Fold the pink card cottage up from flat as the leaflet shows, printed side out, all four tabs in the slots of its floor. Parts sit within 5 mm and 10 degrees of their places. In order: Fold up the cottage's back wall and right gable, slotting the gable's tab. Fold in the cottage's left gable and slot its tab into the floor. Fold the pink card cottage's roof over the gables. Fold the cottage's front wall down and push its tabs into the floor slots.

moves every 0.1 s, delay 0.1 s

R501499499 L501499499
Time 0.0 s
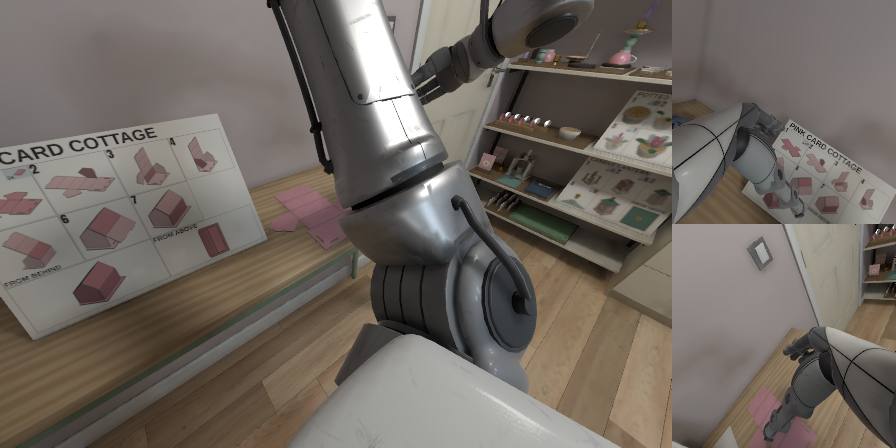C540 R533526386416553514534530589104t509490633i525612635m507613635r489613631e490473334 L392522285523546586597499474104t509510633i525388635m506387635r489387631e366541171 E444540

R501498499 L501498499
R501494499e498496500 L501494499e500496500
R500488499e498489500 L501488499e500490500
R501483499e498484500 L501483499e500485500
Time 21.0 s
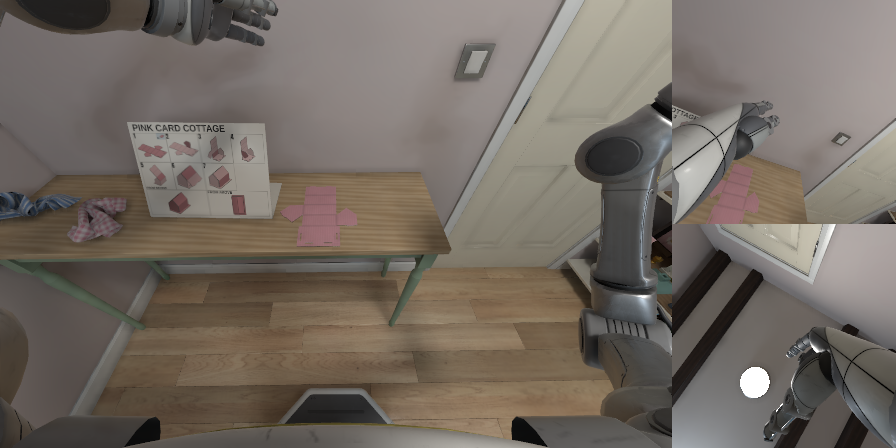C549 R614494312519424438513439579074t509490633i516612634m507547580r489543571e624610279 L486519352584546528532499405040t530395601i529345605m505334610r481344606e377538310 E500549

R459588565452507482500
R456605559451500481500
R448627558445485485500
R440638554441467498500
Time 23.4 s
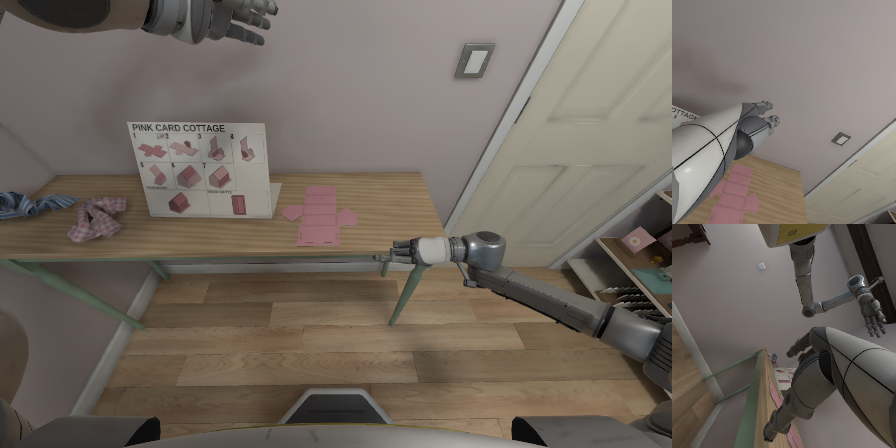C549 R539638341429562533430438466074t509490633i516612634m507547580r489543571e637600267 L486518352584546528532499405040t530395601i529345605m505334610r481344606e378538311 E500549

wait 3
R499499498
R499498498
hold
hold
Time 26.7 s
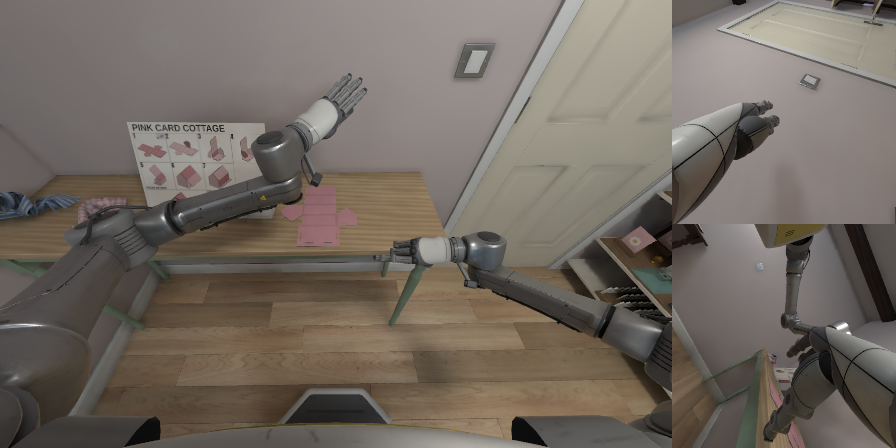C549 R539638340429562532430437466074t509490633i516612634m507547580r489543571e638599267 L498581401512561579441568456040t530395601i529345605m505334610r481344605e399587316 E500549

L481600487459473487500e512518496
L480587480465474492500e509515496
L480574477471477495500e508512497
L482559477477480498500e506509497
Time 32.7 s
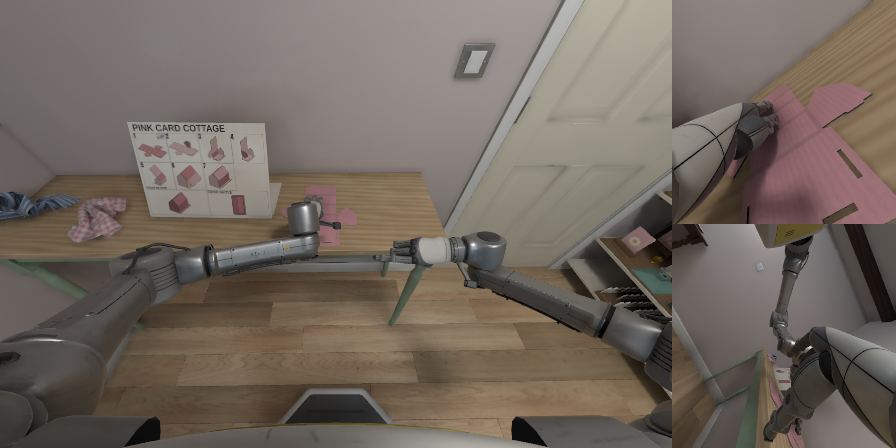C549 R539638340429562532430437466074t509490633i516612634m507547580r489543571e638599267 L484657385500599513501513401038t531393599i529345605m505334610r481344605e407606309 E500549

L513501480
L518501477
L519501474t499503503
L516501473499500500500t499503504e508507497
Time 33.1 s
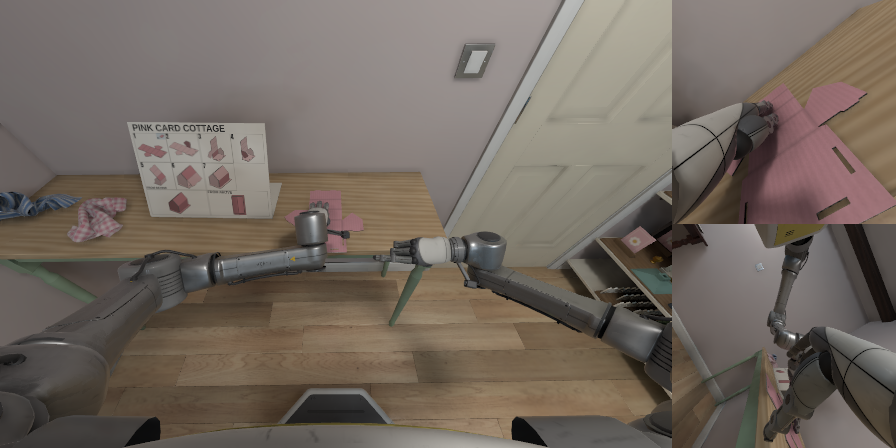C549 R539638340429562532430437466074t509490633i516612634m507547580r489543571e637599267 L491657377500599513501513401038t531393598i529345605m504334609r481344605e409609307 E500549

L512500471t499504505m501502502e505507496
L508500471t499505505e503508494
L504501475t499505505e501507494
L501501480t499505505e500505495
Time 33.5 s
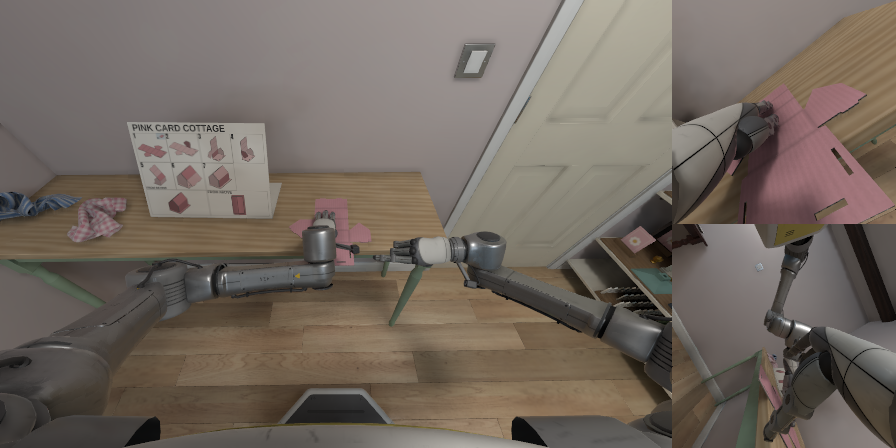C549 R538638340429562532430437466074t509490633i516612634m507547580r489543571e637599267 L495657365500599513501513401039t531394599i529345605m505335610r481344605e411613304 E500549

L500501484t499503504e499503496
L499501487t499504506
L499501488
L499501487t499503504
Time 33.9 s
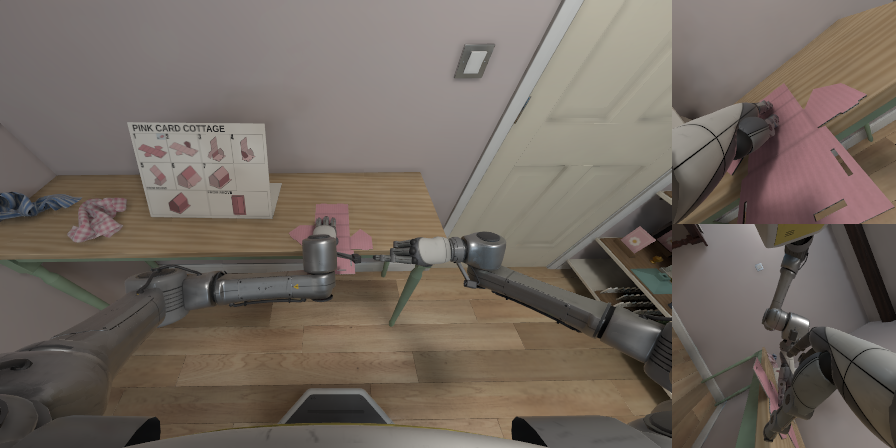C549 R538638340429562532430437466074t509490633i516612634m507547580r489543571e637599267 L496657359500599513501513401039t531394599i529345605m505335610r481344605e410615302 E500549

L499502487t499505506
L499502487m499501501
L499501487t498506507m499501501
L499501487
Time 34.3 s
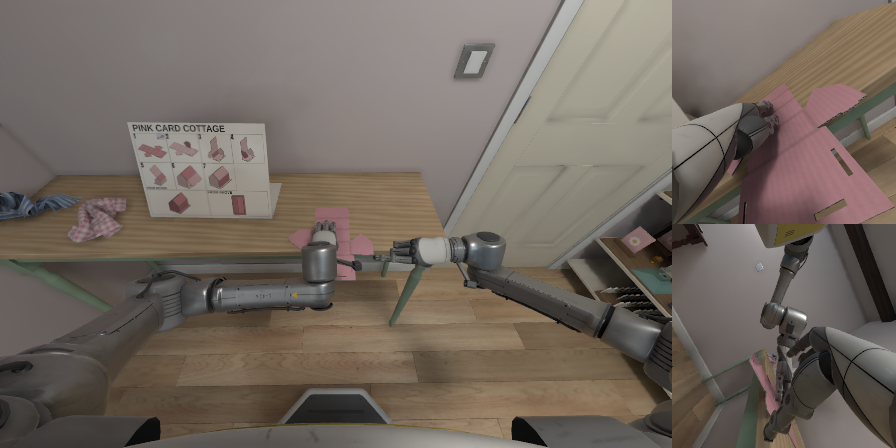C549 R538638340429562532430437466074t509490633i516612634m507547580r489543571e637599267 L496657354500599513501513401038t531394600i529345605m505335610r481344605e410617300 E500549

L499502487t498506507
L499502487m500500501e499501498
L499502492t498507507
Lt498507508
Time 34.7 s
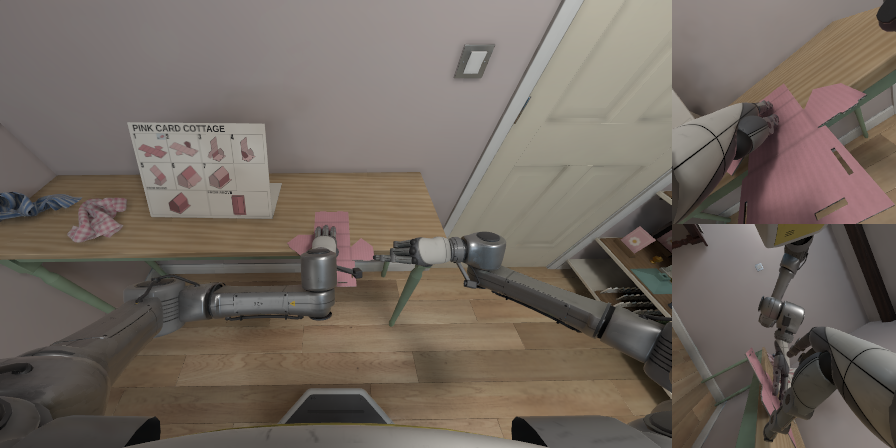C549 R538638340429562532430437466074t509490633i516612634m507547580r489543571e637599268 L496657349500599513501513401039t531394600i529345605m504334610r481344605e409618298 E500549

Lm500500499
Lt499505506m500500499
L499502498t498507507
Lt498507508m500500501
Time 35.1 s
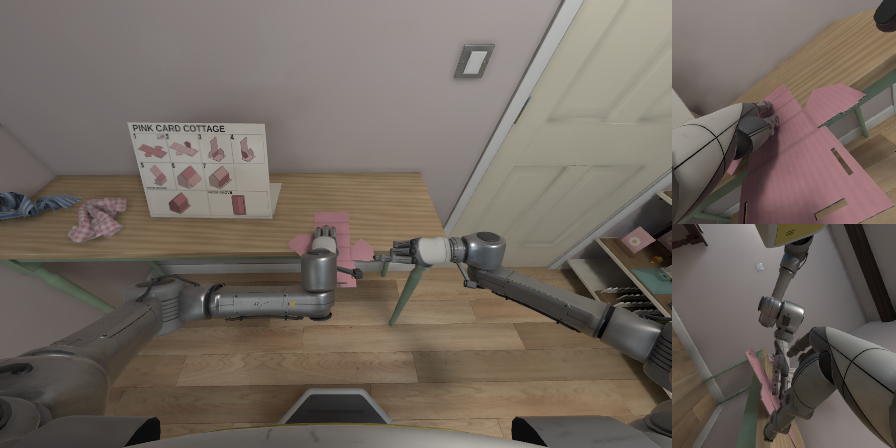C549 R538638340429562532430437466074t509490633i516612634m507547580r489543571e637599268 L496657349500599513501513401039t531394600i529345605m504334610r481344605e409618298 E500549

Lt498506507m500500501
Lt498508509
Lt498507508
Lt498506507m500500499
Lm500504504
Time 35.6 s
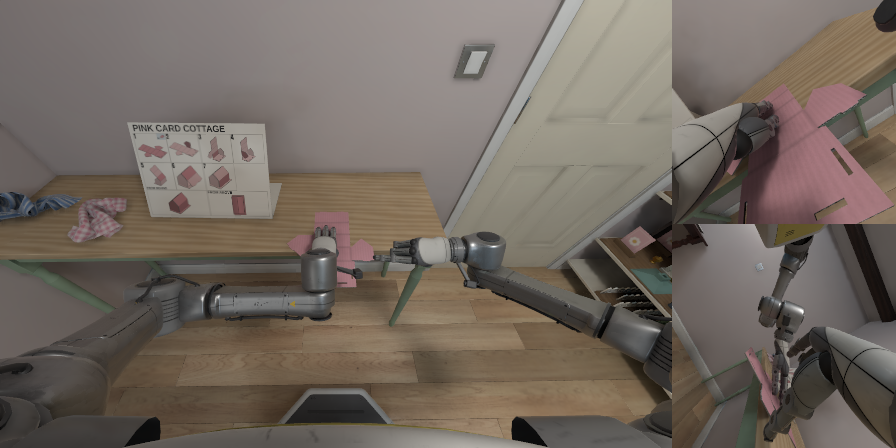C549 R538638340429562532430437466074t509490633i516612634m507547580r489543571e637599267 L496657349500599513501513401039t531395600i529345605m504334611r481344605e409618298 E500549

Lm500500498
hold
Lm501498496
Lm501499496
Lt499505506
Lt499505505
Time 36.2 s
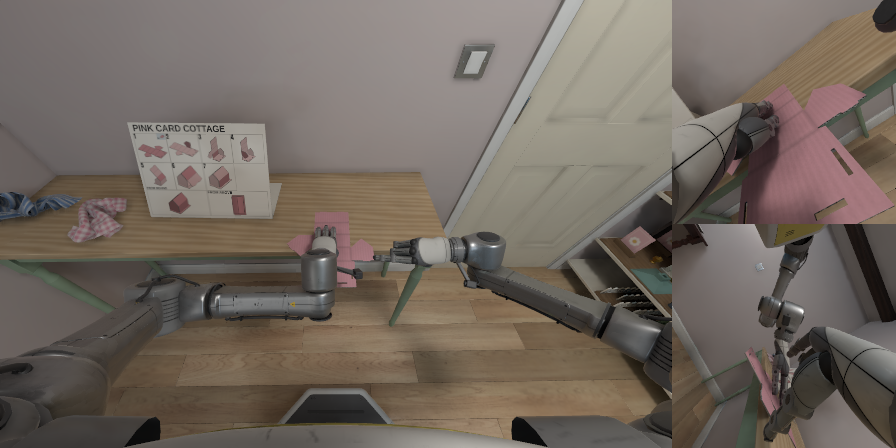C549 R538638340429562532430437466074t509490633i516612634m507547580r489543571e637599268 L496657349500599513501513401039t531395600i529345605m505334611r481344605e409618298 E500549

Lt499505506m500500501
Lm499500501
Lt499505506
Lt498507507m500500501
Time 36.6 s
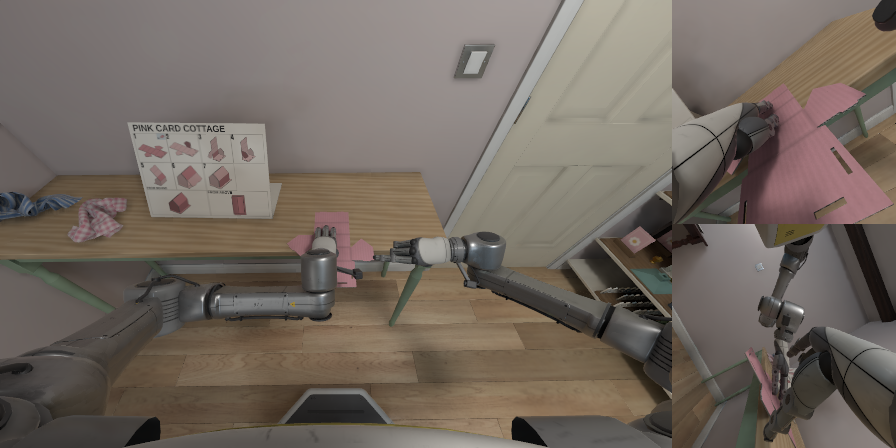C549 R538638340429562532430437466074t509490633i516612634m507547580r489543571e637599268 L496657349500599513501513401039t531394599i529345605m505334609r481344605e409618298 E500549

hold
Lt498507508
Lt497510511
Lt498508510
Lt498509510
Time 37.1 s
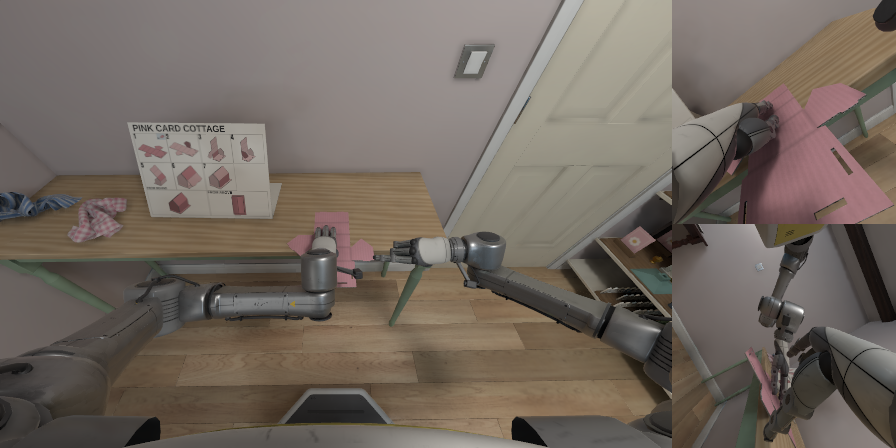C549 R538638340429562532430437466074t509490633i516612634m507547580r489543571e637599268 L496657349500599513501513401040t531395600i529345605m505334610r481344605e409618298 E500549

Lt498507508
Lt499503504
Lt499505506
Lt499504504
Lt499502503
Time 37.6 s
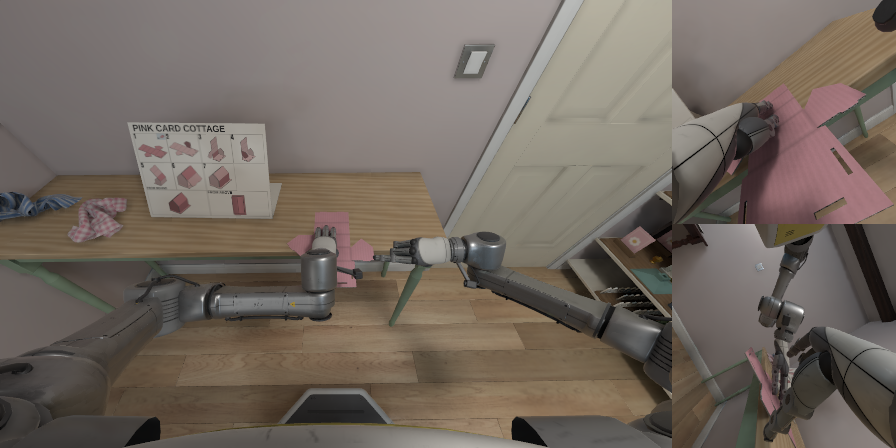C549 R538638340429562532430437466074t509490633i516612634m507547580r489543571e637599268 L496657349500599513501513401039t531395600i529345605m505334610r481344605e409618298 E500549

Lt499503504
Lt499502503
Lt500500499
Lt500501501m499501500
hold
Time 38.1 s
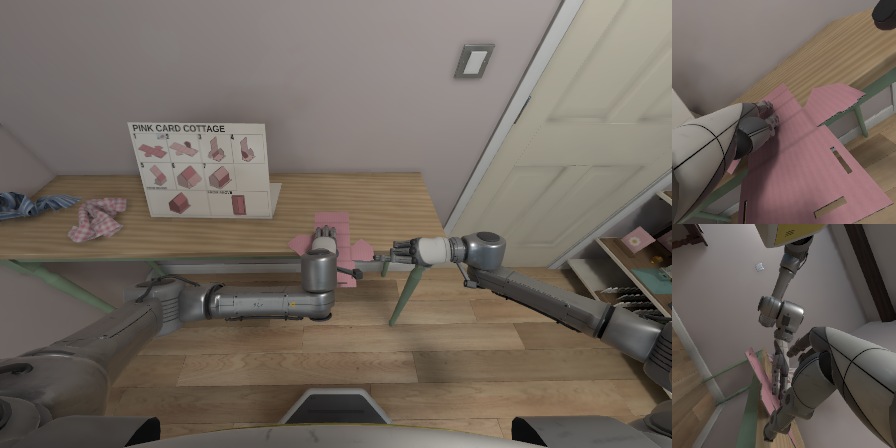C549 R538638340429562532430437466074t509490633i516612634m507547580r489543571e637599268 L496657349500599513501513401039t531394599i529345605m505334609r481344605e409618298 E500549

R498502500t501504501i500492502 Lm499502501
R493510505t501508501i500489502 Lt500500501m500502502
R488519511t502510501i500487501 Lt500499500m500500501
R482526516t502510500i500489500 Lt500499499m500499500
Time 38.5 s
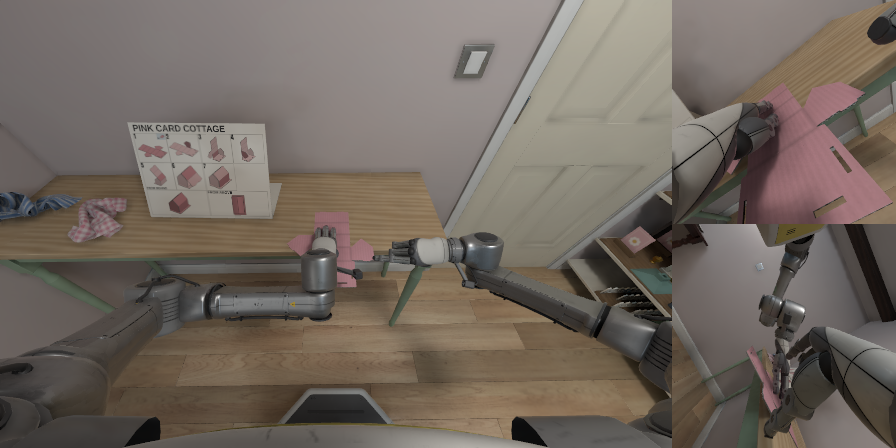C549 R537640341429562532430437466065t509494634i516605636m507547580r489543571e636601269 L496657349500599513501513401038t531393598i529345605m504334608r481344605e409618298 E500549

R478526517t502509500i500490500 Lt500501500m500501502
R477516512t502509500i500490500 Lt500501501m500503503
R480504506t502509500i500490500 Lt499502504m500503504
R489497501t502510500i500489500 Lt500501501m500503504
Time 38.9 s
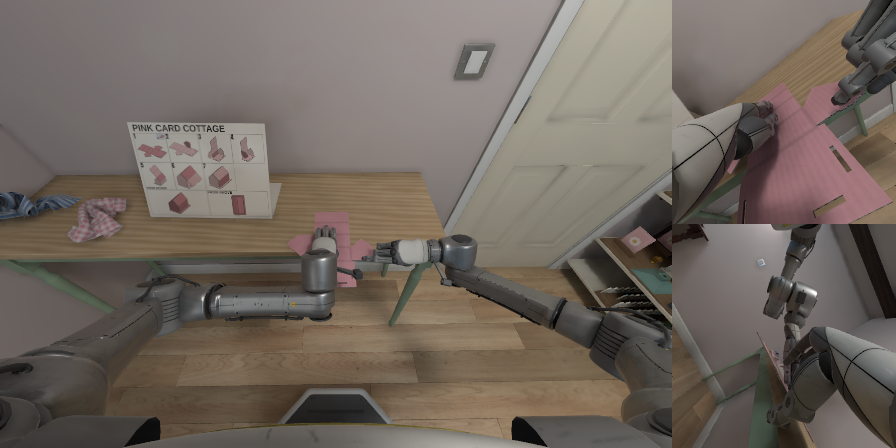C549 R529650348428562532430437466046t511507634i517590636m507547580r489543571e626609275 L496657349500599512501512401038t531393597i529345605m504333608r481344605e409618298 E500549

R497493500t502509500i500489500 Lt499503504
R500490500t502509500i500489500 Lt499505506m500502502
R499487500t501508500i499494500 Lt499504504m500503503
R497485500t501508500i499495500 Lt499505506
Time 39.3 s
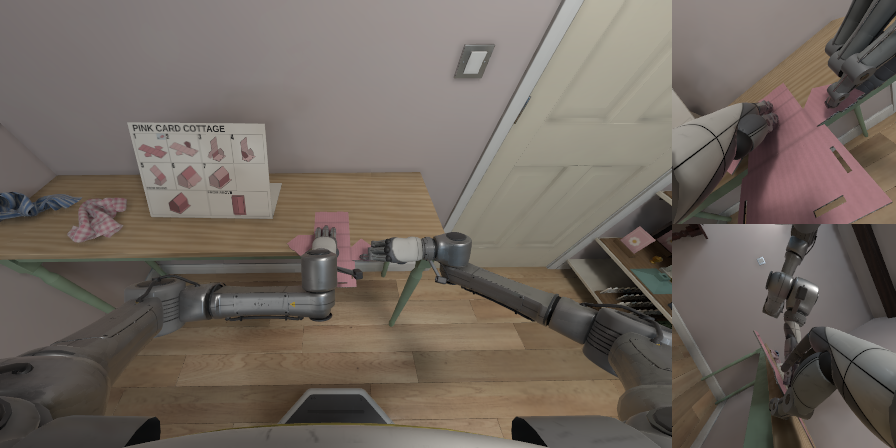C549 R526648349429562532430437466027t513519634i517576636m507547580r489543571e626608277 L496657349500599513501513401038t531393599i529345605m504334610r481344605e410618298 E500549

R495485499500500499500t501508500i500498500 Lt499503504m501502502
R492486500t500504499i501492498m500500499
R490487500500501498500t501512497i503483495m500500496r500500497 Lt499504504
R488488500501503495500t501517494i504479492 Lt499504504
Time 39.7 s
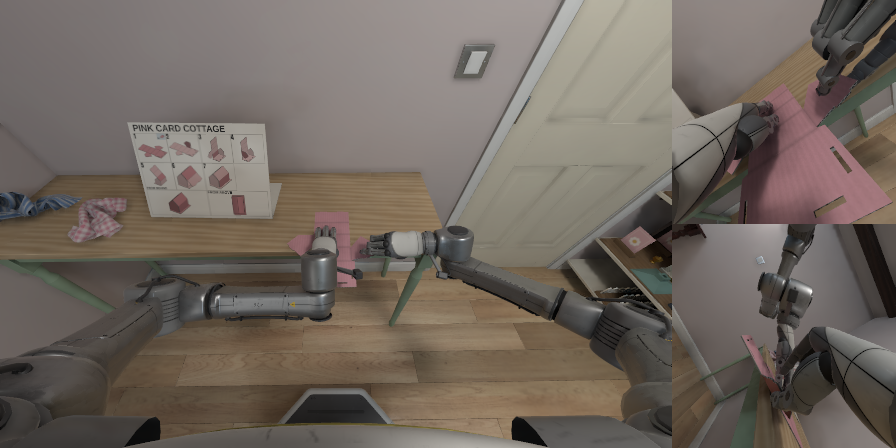C549 R524642349430563532429438466016t515527634i516570635m507547580r489543571e627605279 L496657349500599513501513401038t531394599i529345605m505335610r481344605e409618298 E500549

R487490500501504492500t500512496i502488495m500500497r500500497 Lt499504505
R485492500500505490500t499494503i497516505m499500502r500500503 Lt499502503
R487495501500506490500t498491504i496521506 Lt499503504
R492497501500504492500t498491504 L499501499499500500500t499505505
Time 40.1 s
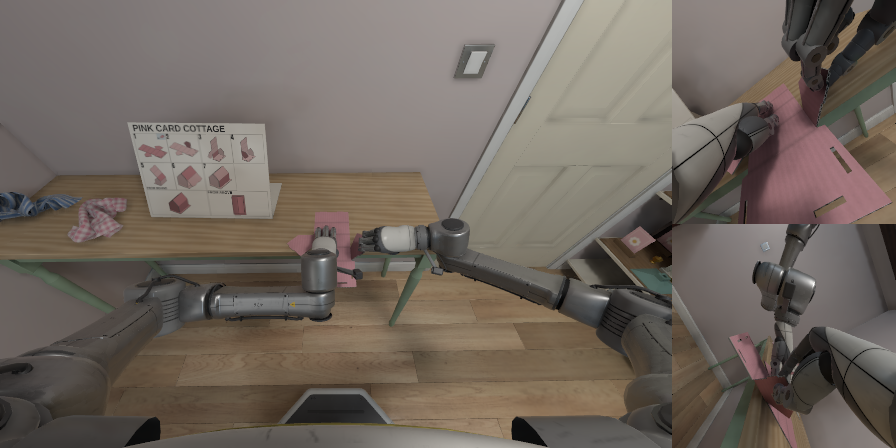C549 R519638350439570537421447471001t516535632i518558632m507547577r489543569e629599283 L496657349500599513501513401038t531394599i529345605m505335610r481344605e409618298 E500549

R497498500500502495500i499504501m500500502 Lt499505506
R499499500i500499500
Lt499504505m500501501
Rt500502499 Lt499505506
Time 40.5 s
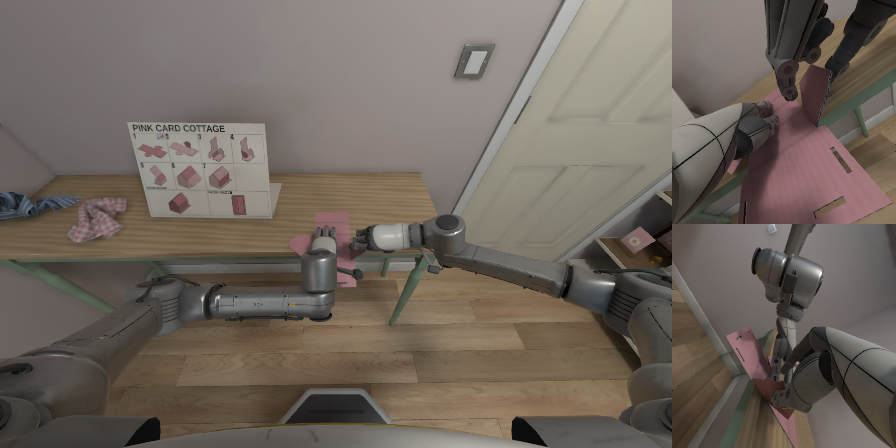C549 R518638350447575539415453474018t514526636i516573636m507547580r489543572e630594287 L496657349500599513501513401038t531394600i529345605m505335611r481344605e409618298 E500549

Rt501507499i500496500
Rt501506499i500494500 Lm500500501
Ri500494500 Lt498506507
Ri501494500
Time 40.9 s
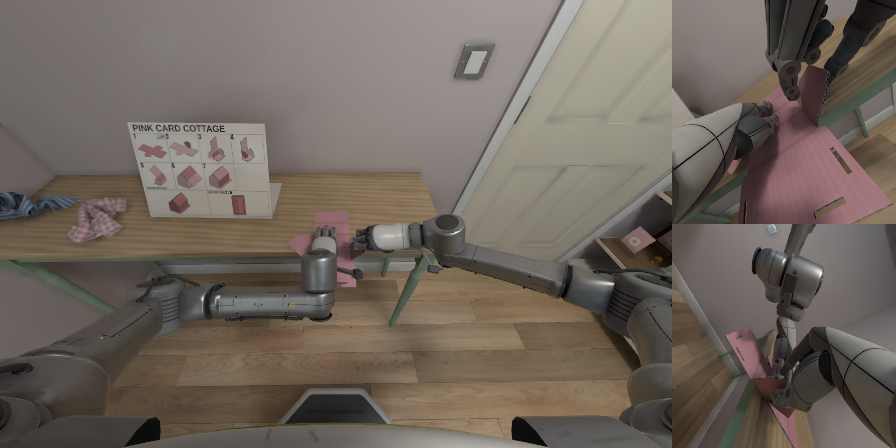C549 R518638350447575539415453474013t515529635i516569636m507547580r489543572e630594287 L496657349500599513501513401039t531394600i529345605m505335611r481344605e409618298 E500549

Ri501494500
Ri500494500 Lt498507507m500499499
Ri500494500
Ri501494499 Lm500498498
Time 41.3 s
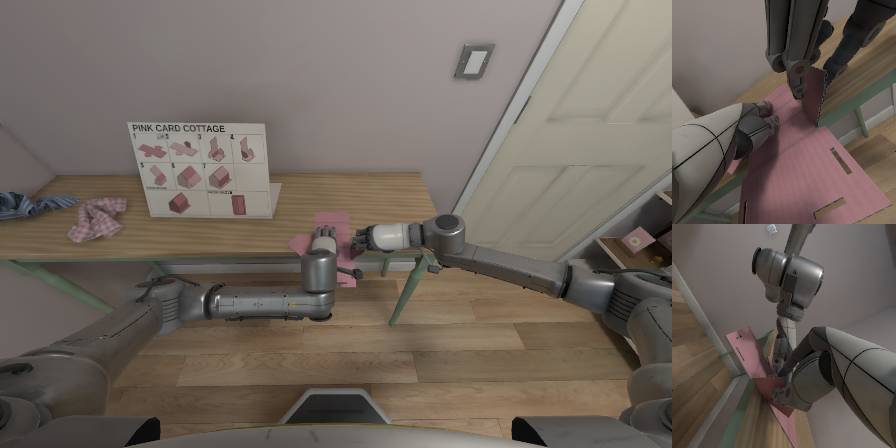C549 R518638350447575539415453474008t515530635i517562636m507547580r489543572e630594287 L496657349500599513501513401039t531395600i529345605m505334611r481344605e409618298 E500549

Rt501509498i501494498r500500499 Lt498508509m500499498
Rt502522493i503483492m500500497r500500497 Lt498508510m500499498
Rt504533487i506473485r500500497
Rt503530487i505474485m500500497r500500497 Lt498506507m500498497
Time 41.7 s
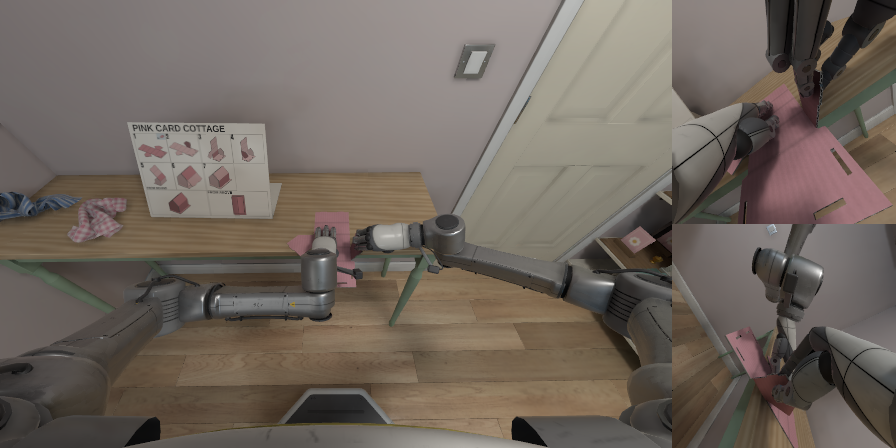C549 R518638350447575539415453474000t516537633i518553634m507547579r489543570e630594287 L496656349500599513501513401040t530396601i529345605m505335611r481344605e409618298 E500549

Rt502526489i505477487m500500497r500500497 Lm500498498
Rt503529486i506473483m500500497r500500497 Lm500499498
Rt504533484i507470480m500500497r500500497 Lm500497496
Rt504533484i507469480m500500497r500501497 Lm500498497
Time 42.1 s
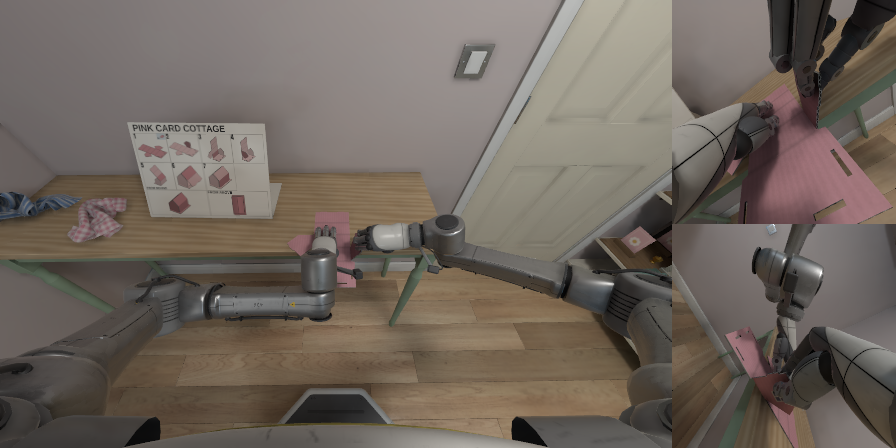C549 R517638350447575539415453474000t517539633i519553633m507548575r489543566e630594287 L496656349500599513501513401039t530395601i529345605m505335611r481344605e409618298 E500549

Rt503532484m500500497r500501497 Lm500498498
Rt504533484m500500497r500501497 L498501499m500497497
Rt503533484m500500497r500501498 L496497499m500499498
R499498501t503532484m500500497r500501498 L493492499
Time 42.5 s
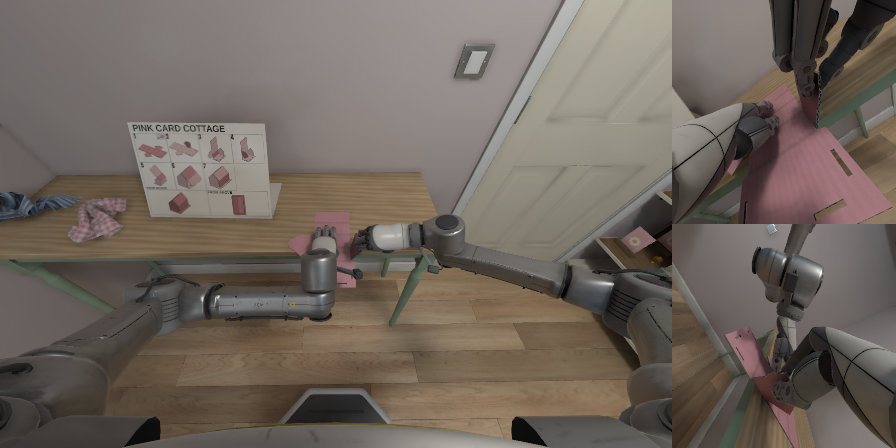C549 R517638350447575539415453474000t517540633i519553633m507548571r489544562e630594287 L496656349500599513501513401040t530395601i529345605m505334610r481344605e409618298 E500549

R499498507500501498500t503533484m500501497r500502499 L489489500499503500500
R497498514500502496500t503533484 L487489501499506500500
R495497520500503493500t504533483 L487493502500507500500t501498498
R494496523501505490500t503533483 L488497502500507500500t501495495
